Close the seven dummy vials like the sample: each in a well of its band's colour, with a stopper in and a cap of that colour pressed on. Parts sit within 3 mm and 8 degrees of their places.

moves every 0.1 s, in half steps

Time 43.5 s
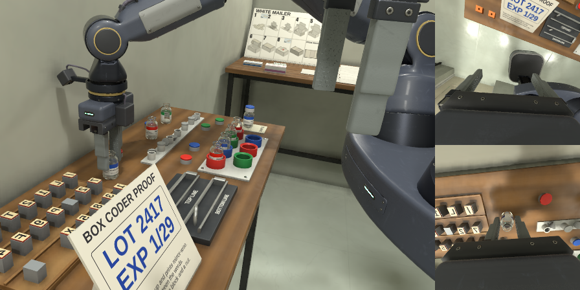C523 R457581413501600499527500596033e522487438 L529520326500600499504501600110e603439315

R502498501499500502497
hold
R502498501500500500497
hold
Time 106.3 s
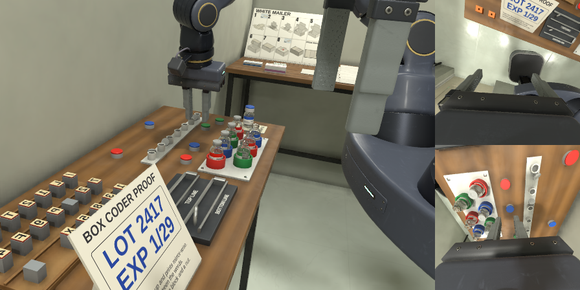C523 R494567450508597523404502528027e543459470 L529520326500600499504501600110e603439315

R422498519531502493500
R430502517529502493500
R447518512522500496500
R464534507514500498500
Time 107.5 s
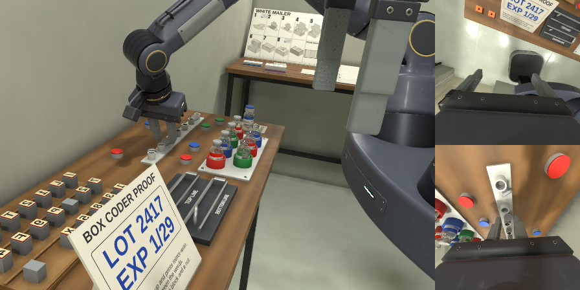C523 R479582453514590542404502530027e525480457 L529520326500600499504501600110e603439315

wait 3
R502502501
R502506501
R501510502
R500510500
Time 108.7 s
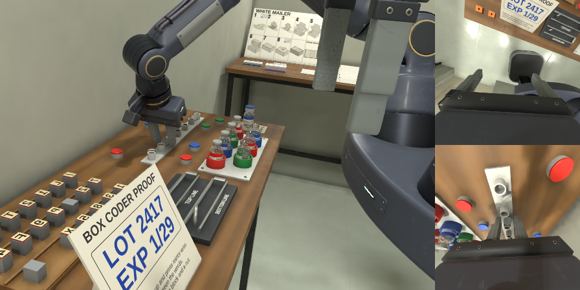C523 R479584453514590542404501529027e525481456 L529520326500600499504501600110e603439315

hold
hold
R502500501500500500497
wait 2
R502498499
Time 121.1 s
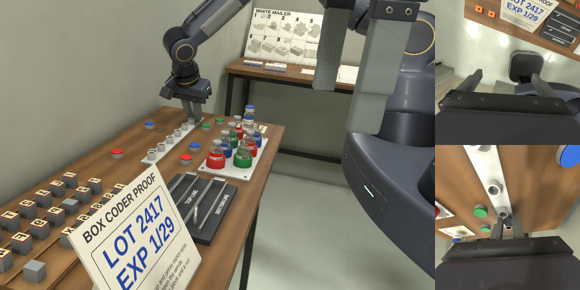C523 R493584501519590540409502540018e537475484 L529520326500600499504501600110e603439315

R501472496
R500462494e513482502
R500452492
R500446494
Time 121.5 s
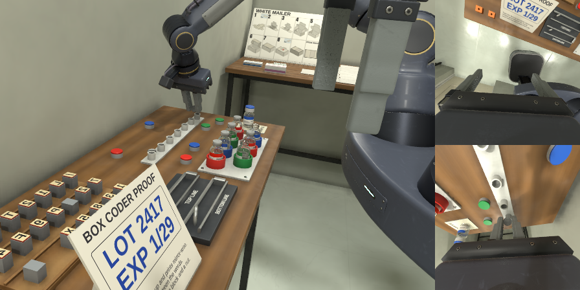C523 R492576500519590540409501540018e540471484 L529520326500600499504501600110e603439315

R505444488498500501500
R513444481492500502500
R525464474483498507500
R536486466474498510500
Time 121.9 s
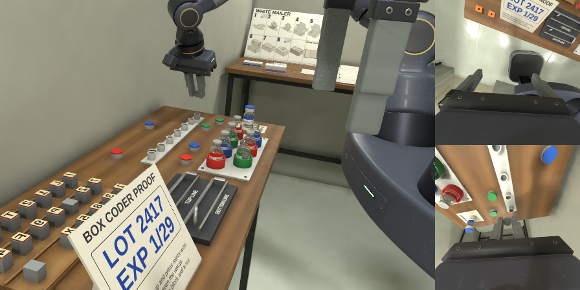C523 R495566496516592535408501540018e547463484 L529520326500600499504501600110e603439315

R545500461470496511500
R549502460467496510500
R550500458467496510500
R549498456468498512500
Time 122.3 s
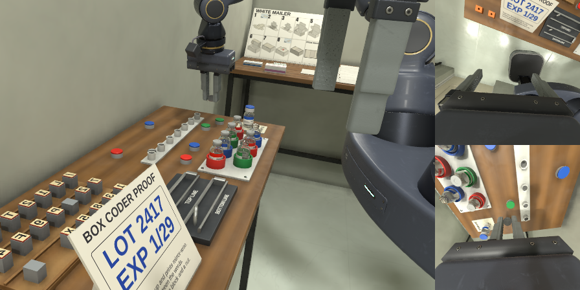C523 R504566487508599513407503536018e559457490 L529520326500600499504501600110e603439315

R549498454468498512500
R547498455467496510500
R546500457467496510500
R544500459469498509500
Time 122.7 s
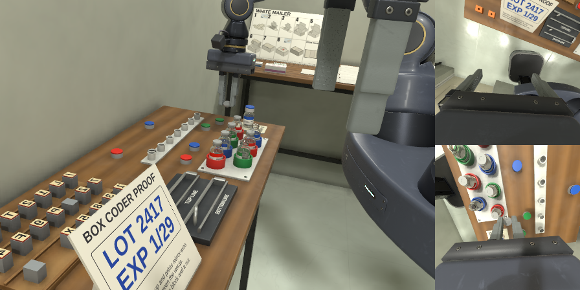C523 R514566478500599489406503533018e571453494 L529520326500600499504501600110e603439315

R543498462472498511500
R540498465474496510500
R536496468475496508500
R533496471477498507500
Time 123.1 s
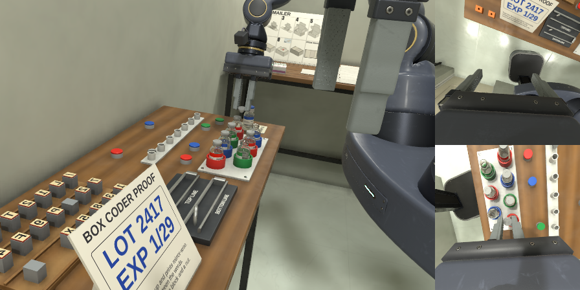C523 R523566470493595470405503531018e579452498 L529520326500600499504501600110e603439315

R532498474479498506500
R530498474481498506500
R525500478485498505500
R520502483487500504500
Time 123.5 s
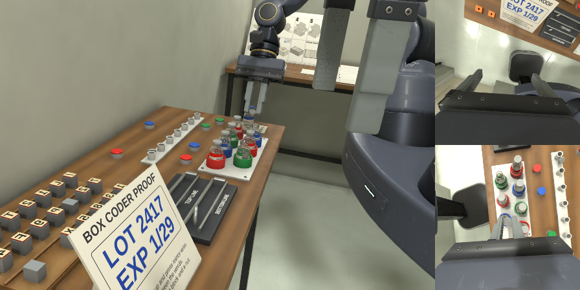C523 R529566465489590457404503529018e585454501 L529520326500600499504501600110e603439315

R514508490490500503500
R509514495
R506518498
R504514499
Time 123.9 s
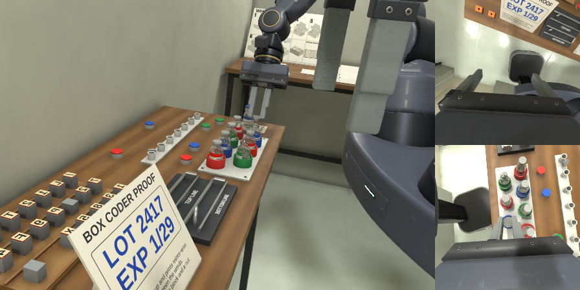C523 R531569463488588453404503529018e585456504 L529520326500600499504501600110e603439315

R502506499
hold
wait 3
R502500501
R503502503
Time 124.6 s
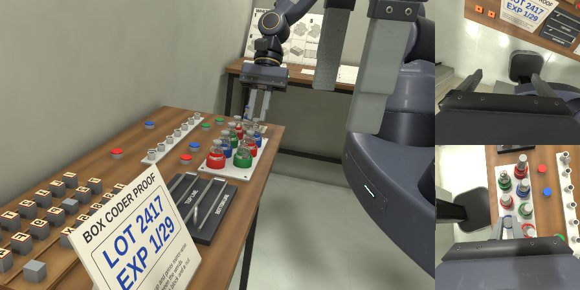C523 R531570463488588453404503529018e584457505 L529520326500600499504501600110e603439315

hold
R502502501
R502504501
R502504501
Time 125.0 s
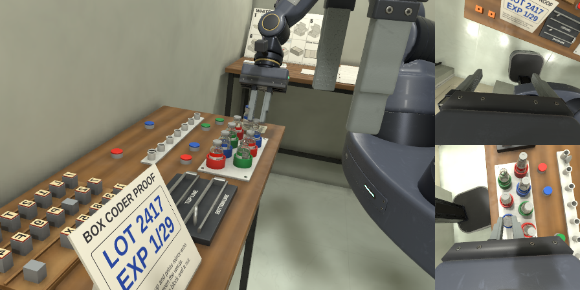C523 R531571464488588453404503529018e584458505 L529520326500600499504501600110e603439315

R502504499
hold
R502502499
hold
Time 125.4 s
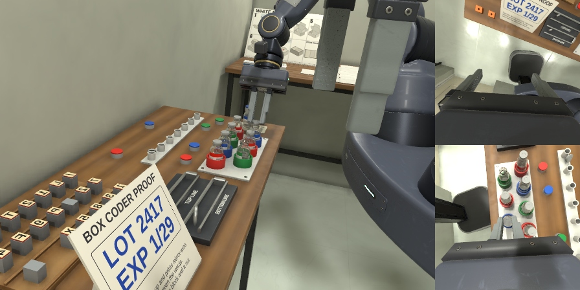C523 R531571464488588453404503529018e584458506 L529520326500600499504501600110e603439315

R502500499
hold
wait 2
R502500499500500500508
hold
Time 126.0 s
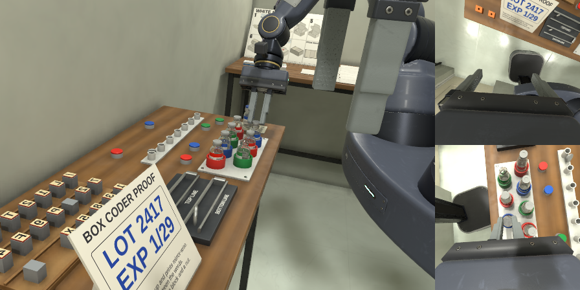C523 R531572464488588453404503529018e584458506 L529520326500600499504501600110e603439315

hold
hold
hold
hold
R502486499
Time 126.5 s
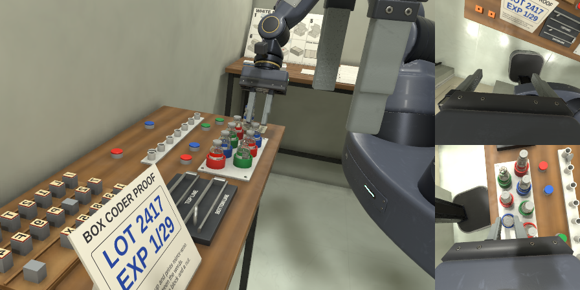C523 R531571464488588453404503529026e584458506 L529520326500600499504501600110e603439315

R498474499
R485474492501494502500
R465482481502490501500
R446490473504486501500
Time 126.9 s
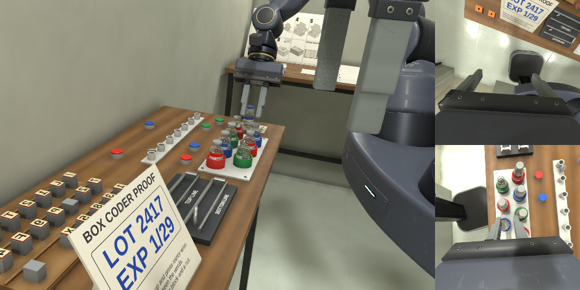C523 R525567461490588454403502524026e583456504 L529520326500600499504501600110e603439315

R436496467504482501500
R429498465504480501500
R423500460506480500500
R423500460506480500500
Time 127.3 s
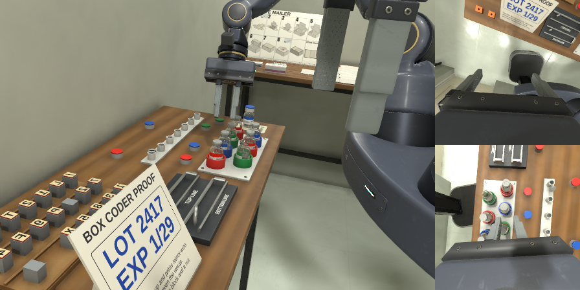C523 R509567454497590457400501509026e568462502 L529520326500600499504501600110e603439315

R424500462507480502500
R426500464507480502500
R426500462507480502500
R423498460504478501500
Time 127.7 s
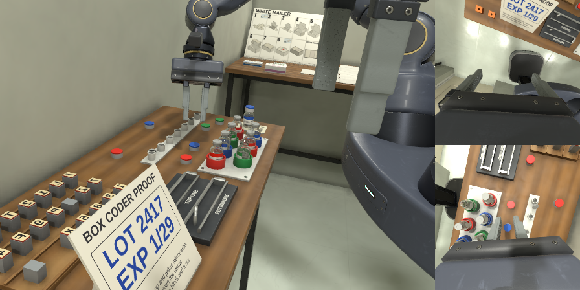C523 R492567446503592461400501494026e552468497 L529520326500600499504501600110e603439315

R426498462504480501500
R429500465505480503500
R434504470505482503500
R447518476504486501500
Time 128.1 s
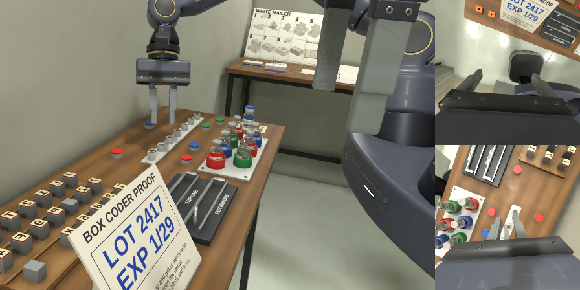C523 R477568438508593465402501479026e538477489 L529520326500600499504501600110e603439315

R464536484504492501500
R483544493
R496544499
R501538504
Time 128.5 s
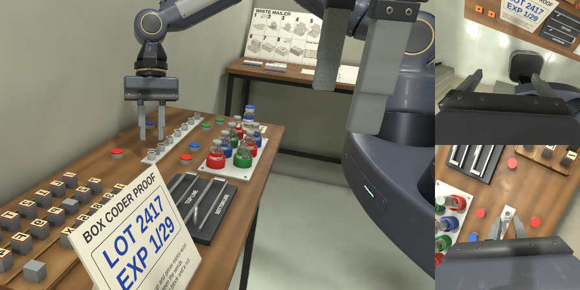C523 R473577437509594466403501477026e532485485 L529520326500600499504501600110e603439315

R503532503
R502524501
R502516499
R502510499
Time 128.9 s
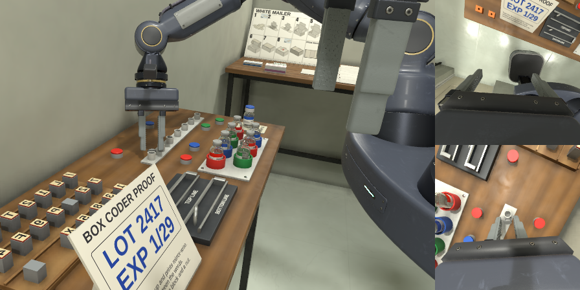C523 R473583437509594466403501477026e531488485 L529520326500600499504501600110e603439315

hold
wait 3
R502500501
R501504502
R501506502
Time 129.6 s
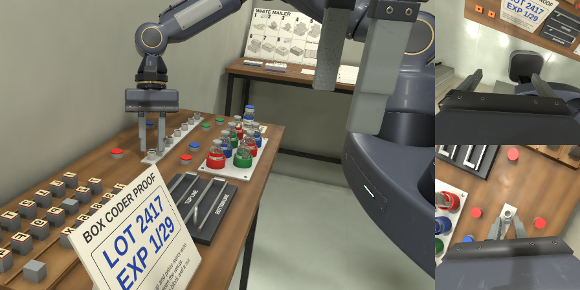C523 R473583437509594466403501477026e530489485 L529520326500600499504501600110e603439315

R501506502
hold
hold
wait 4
R502500499500500500497
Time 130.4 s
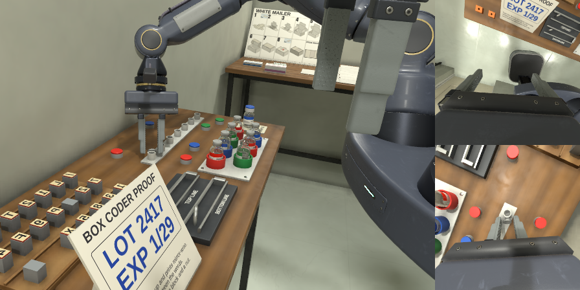C523 R473584438509594466403501477026e530489485 L529520326500600499504501600110e603439315

hold
hold
hold
hold
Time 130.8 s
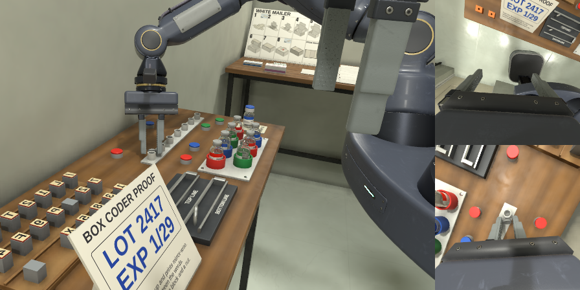C523 R473584438509594466403501477023e530490485 L529520326500600499504501600110e603439315

R502498501500500500497
hold
R502498499498500501497
R502498499
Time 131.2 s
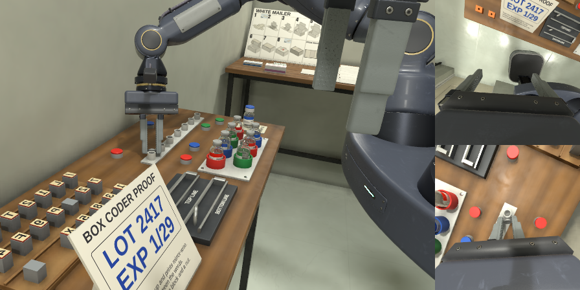C523 R473584438509593466403501477018e530490485 L529520326500600499504501600110e603439315

R502498499500500500497
hold
hold
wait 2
R502492501
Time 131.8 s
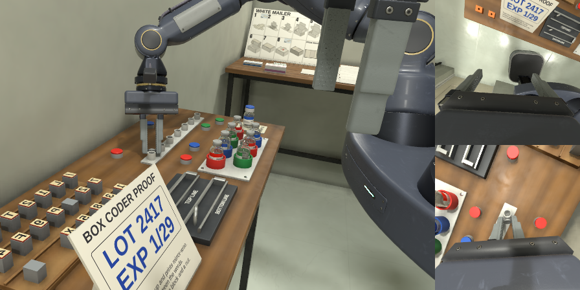C523 R473584438509594466403501477018e530490485 L529520326500600499504501600110e603439315

R501484504
R501476504
R500472506
R500472506
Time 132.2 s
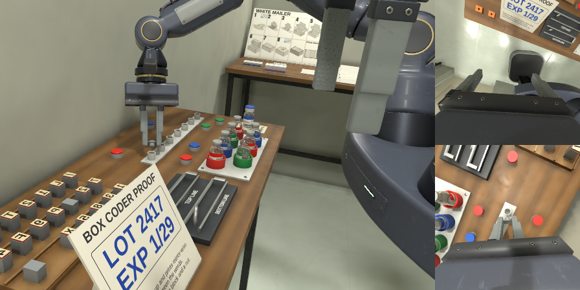C523 R473579439509594466403501477018e532487486 L529520326500600499504501600110e603439315

R500476506
R501484502
hold
hold
hold
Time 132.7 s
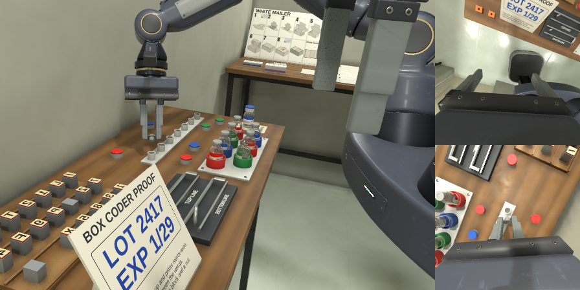C523 R473577439509594466403501477018e532485486 L529520326500600499504501600110e603439315

R502486501e504500505
R502470501
R502458499
R504452499502500501500
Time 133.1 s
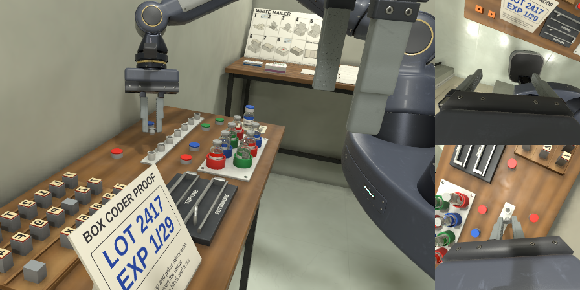C523 R473572439509594466403501477018e534483486 L529520326500600499504501600110e603439315

R516460497508502500500
R529472498516508499500
R543486497523512499500
R553496496529512500500
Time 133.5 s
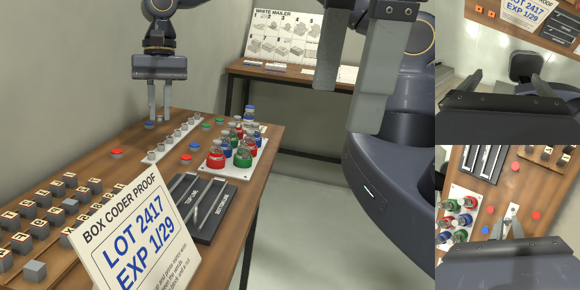C523 R478565439508597476402503482018e538474483 L529520326500600499504501600110e603439315

R560500497532514501500
R558500497532514501500
R560500497531514499500
R559500495531514499500
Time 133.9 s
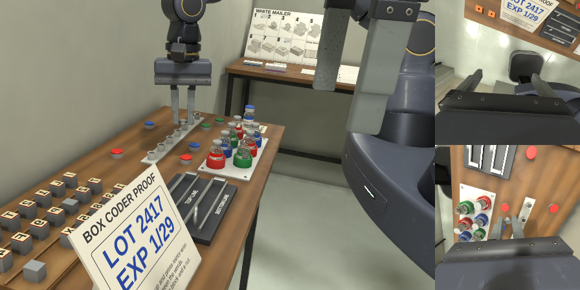C523 R491566438506600498400506494018e542463474 L529520326500600499504501600110e603439315

R557500495531514499500
R556498498531514499500
R556498500531516499500
R554498498530514501500
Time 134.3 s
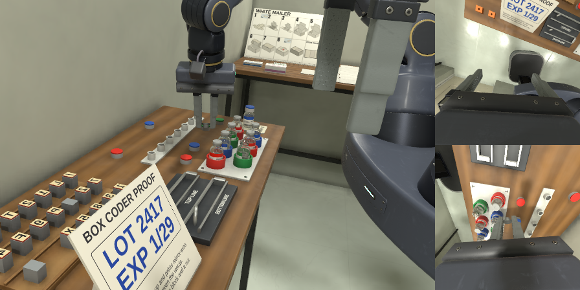C523 R503566437508598521400507507018e544457463 L529520326500600499504501600110e603439315

R551498497527512500500
R549498498527512498500
R545498497525512499500
R541496498523510499500
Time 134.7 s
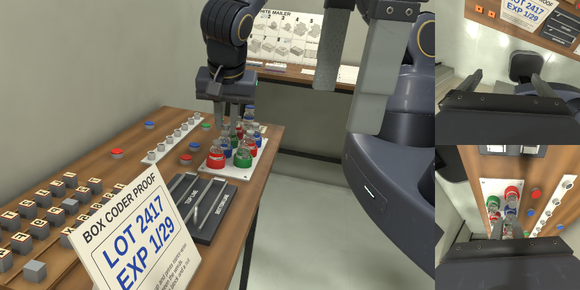C523 R513566436511591539402504517018e544455453 L529520326500600499504501600110e603439315

R537496497519510501500
R533498498517508501500
R527500500516506499500
R523502499515506500500
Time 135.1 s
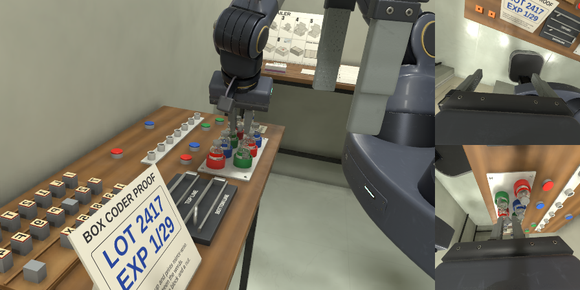C523 R520565436513585551403501523018e543455446 L529520326500600499504501600110e603439315

R516512499
R511520501502502499500
R505520503
R502516501
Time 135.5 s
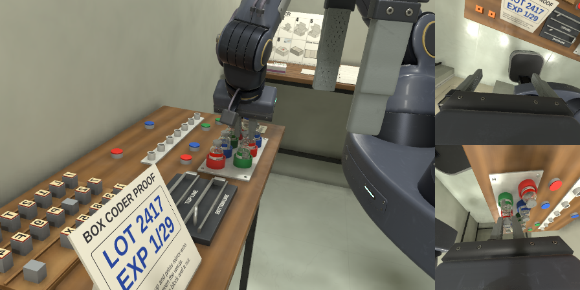C523 R522569435514583553403501525018e541457443 L529520326500600499504501600110e603439315

hold
R502502501
hold
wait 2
R502500499
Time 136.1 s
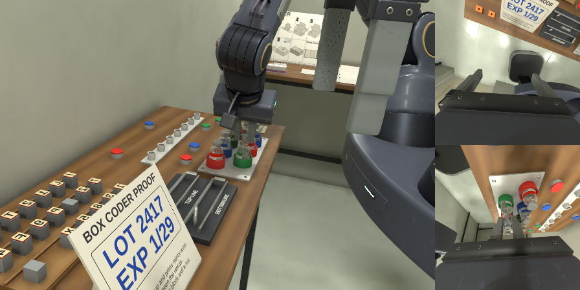C523 R522570436514583553403501525018e541458442 L529520326500600499504501600110e603439315

R502502499
hold
R502504501
R502504501
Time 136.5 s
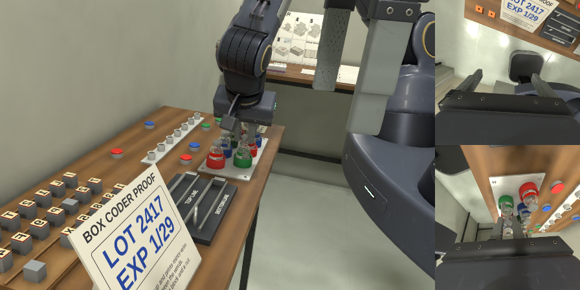C523 R522571435514583553403501525018e540458442 L529520326500600499504501600110e603439315

R502504501
R502504499
hold
R502502499
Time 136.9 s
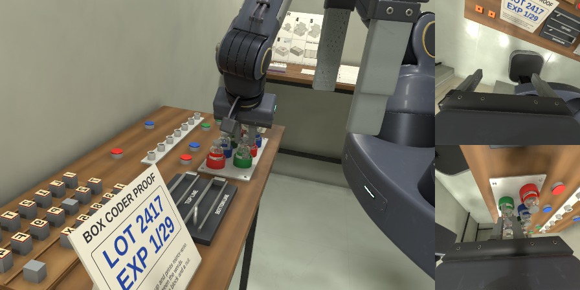C523 R522572435514583553403501525018e540459441 L529520326500600499504501600110e603439315

hold
hold
R501500504
hold
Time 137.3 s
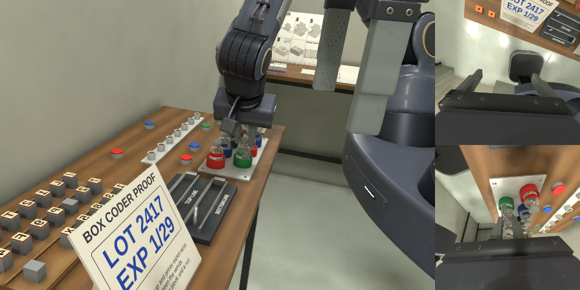C523 R522572435514583553403501525018e540459441 L529520326500600499504501600110e603439315

hold
R502502501
hold
hold
R502500501500500500510
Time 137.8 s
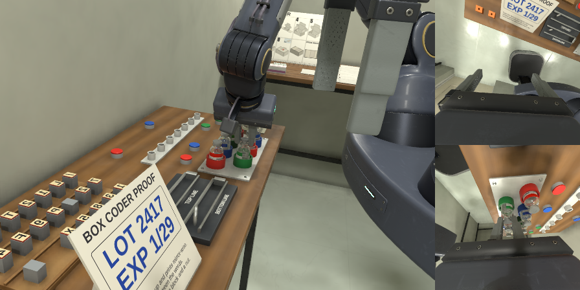C523 R522572435514583553403501525018e540459441 L529520326500600499504501600110e603439315

hold
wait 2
R501500502
hold
hold
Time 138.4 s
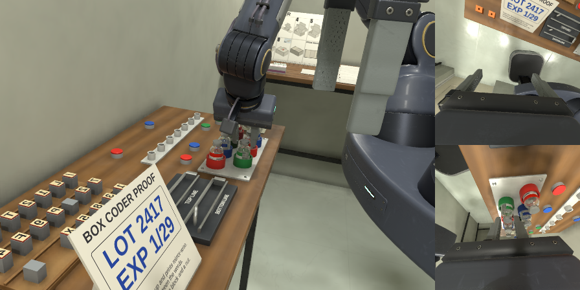C523 R522572435514583553403501525028e540459441 L529520326500600499504501600110e603439315

hold
R502486501
R502472501
R499468502499504502500
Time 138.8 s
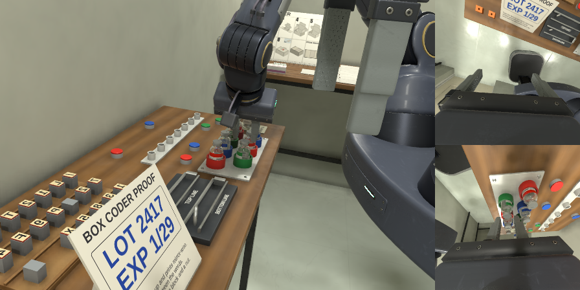C523 R522569435514583553403500526028e541457442 L529520326500600499504501600110e603439315

R494472502497510505500
R490482501496520507500
R488492502494526508500
R486498502493530511500
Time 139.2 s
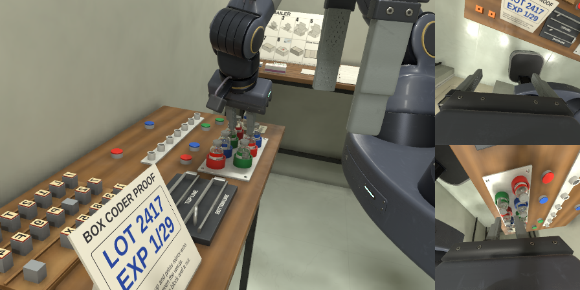C523 R520565436518586548409496540028e543455445 L529520326500600499504501600110e603439315

R482500503493532511500
R482500501493532511500
R482500501493532512507
R482500501495530512500
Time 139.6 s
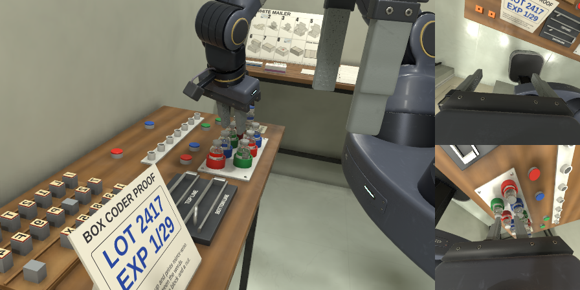C523 R515566436520590539422491561028e543455448 L529520326500600499504501600110e603439315

R481500499493530511500
R481500499493532511500
R482500501493532512500
R480500502493532512500
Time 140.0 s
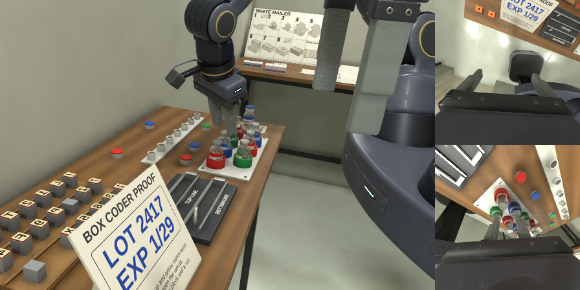C523 R511566436521593529439489579035e543455450 L529520326500600499504501600110e603439315

R480498502493530511500
R479500500493530511500
R479500500493532512500
R480502502493532512500e498502515
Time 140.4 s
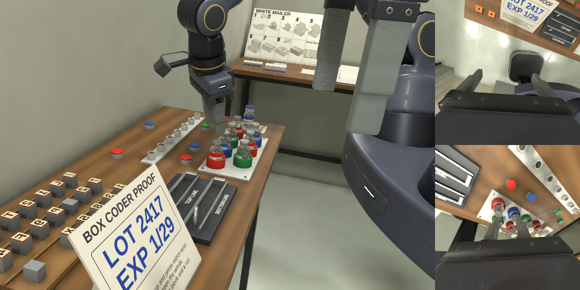C523 R506566436518596520460489591035e544455453 L529520326500600499504501600110e603439315

R479502500493532512500
R479500500493530511500
R479498500493530511500
R479498500493532512500
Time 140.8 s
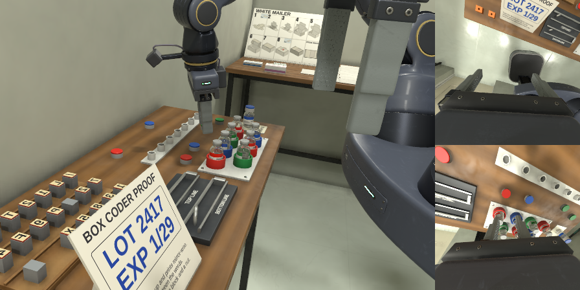C523 R501566436514598511484491598035e544455455 L529520326500600499504501600110e603439315

R480498502493532512500
R478500503493530512500
R478500503493532511500
R482502501493532511500
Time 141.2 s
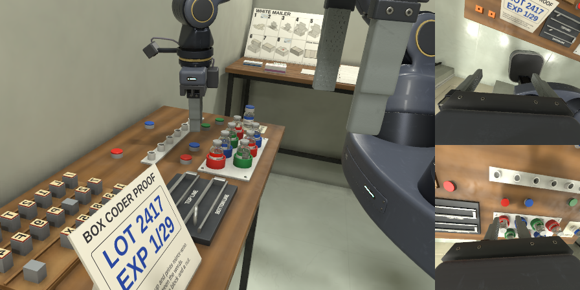C523 R496566436507600503509496600035e544455456 L529520326500600499504501600110e603439315

R484506501493530511500
R484512501495526510500
R484520503497522509500
R492536500
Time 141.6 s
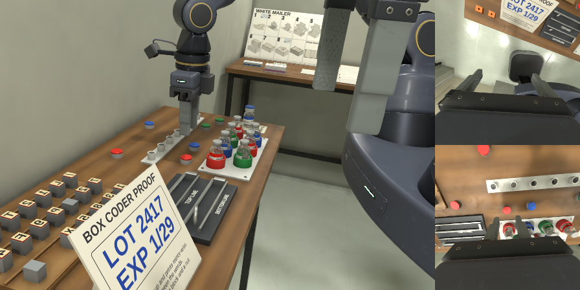C523 R492570436501600499527500596035e543455456 L529520326500600499504501600110e603439315

R498550501
R500552500
R500546500498500501500
R502538501
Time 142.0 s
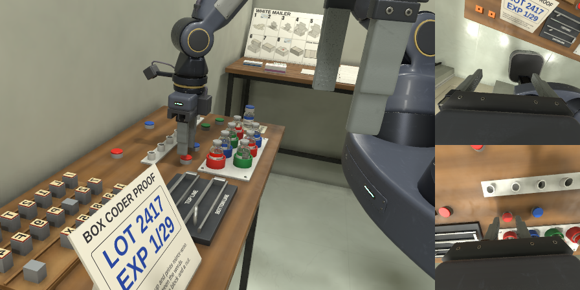C523 R492581436501600499527501596035e538461455 L529520326500600499504501600110e603439315

R502530501
R502522501
R502516501
R502508501
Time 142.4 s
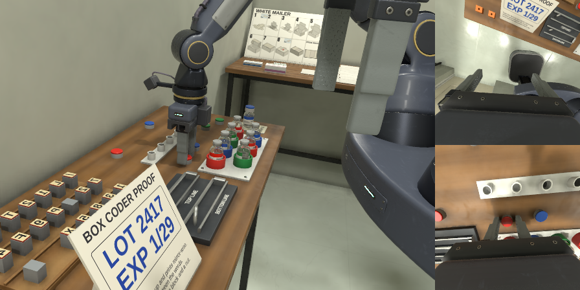C523 R492586436501600499527501596035e535464454 L529520326500600499504501600110e603439315

hold
hold
R500498500500500500494
hold
R502500499
